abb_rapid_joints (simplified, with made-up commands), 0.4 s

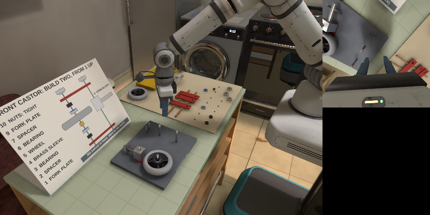R joints -40 39 90 0 51 -6, 516 381 909, 0 0 -100, 72 -70 0, 42. Torso joints 480. Camera 87 975 1453, 48 -65 -59, -80 -59 -1
MoveAbsJ [-39.9,39.4,89.5,0.0,51.0,-5.8], v10, fine, tool0;
g_MoveTo 42.2;
Set_torso [480.0];

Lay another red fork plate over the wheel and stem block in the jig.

MoveAbsJ [-30.5,35.1,99.9,-0.2,44.8,-37.6], v300, fine, tool0;
g_MoveTo 80.6;
